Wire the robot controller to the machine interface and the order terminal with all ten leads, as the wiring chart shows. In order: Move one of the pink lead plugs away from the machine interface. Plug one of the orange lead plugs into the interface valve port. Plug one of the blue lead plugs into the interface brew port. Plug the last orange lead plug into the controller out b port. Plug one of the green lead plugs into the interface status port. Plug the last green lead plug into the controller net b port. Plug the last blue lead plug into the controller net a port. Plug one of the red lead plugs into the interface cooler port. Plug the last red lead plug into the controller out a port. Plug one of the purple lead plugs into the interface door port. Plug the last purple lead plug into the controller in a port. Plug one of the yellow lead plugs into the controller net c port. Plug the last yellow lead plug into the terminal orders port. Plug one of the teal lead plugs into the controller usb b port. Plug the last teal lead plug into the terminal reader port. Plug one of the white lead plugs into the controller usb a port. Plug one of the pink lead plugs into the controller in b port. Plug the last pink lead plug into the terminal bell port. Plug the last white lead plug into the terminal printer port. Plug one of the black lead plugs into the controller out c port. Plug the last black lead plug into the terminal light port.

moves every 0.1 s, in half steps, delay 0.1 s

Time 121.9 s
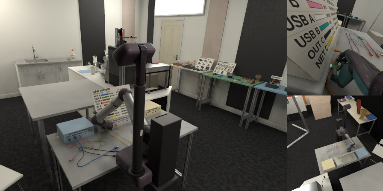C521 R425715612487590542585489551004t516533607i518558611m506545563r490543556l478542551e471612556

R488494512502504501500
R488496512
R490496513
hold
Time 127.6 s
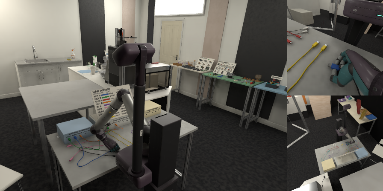C521 R455726552530588536577499437006t517531606i518560608m506543574r490540566l479539559e469612554

Rt501505498i501495497m500500499r500500499l500500499
Rt501512496i502490494m500500497r500500497l500500497
Rt502515493i503487492l501500497
Rt501510496i502490495m500500497r500500497
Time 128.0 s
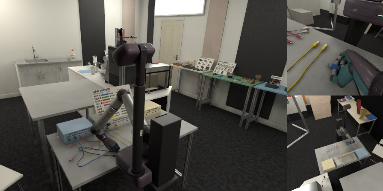C521 R455726552530588536577499437004t518532606i519559608m506543572r490540563l479539557e469612554

Rt501512495i502488494m500500497r500500497l501501498
Rt501514493i503486492m500500497l500500498
R501496498t500510495i501489494m500500497r500500497l500500498
R501490498t500511495i502488494m500500497r500500497l500500498
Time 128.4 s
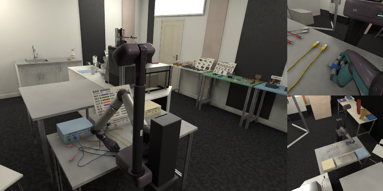C521 R455725552530588536577499437004t518532606i518559608m507543568r490540561l479539555e469612554

R502482496t500510495i502489494m500500497l500501498
R503474497t500507497i502492496m500500497r500501497l500501498
R505472498m500500497l500501498
R504472500m500501498
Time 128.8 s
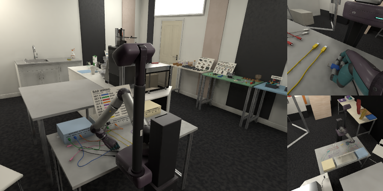C521 R455722552530588536577500437004t518533607i519559608m507543564r490541557l479541552e470609553

R503478499r499501499l500501499
R502486501
R502492501
Rm500501499r500502499
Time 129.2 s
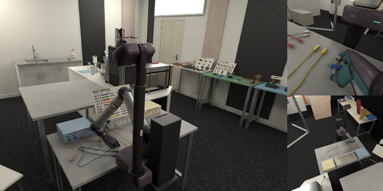C521 R455719552530588536577500437004t518533607i519559609m507544563r490541556l478541551e471607553

hold
hold
R495494506506496496500
R487490518510490492500
R473488534517478488500
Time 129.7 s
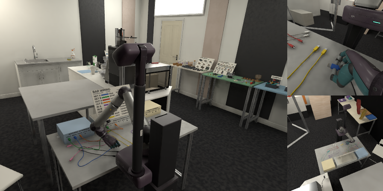C521 R454718553531587538578500438005t518533607i519559609m507545562r490543556l478542551e469607552

R465488548522466486500
R459488560524450487500
R456486568523440489500t501508496i501490495
R456486572517434492500t501510495i501489494
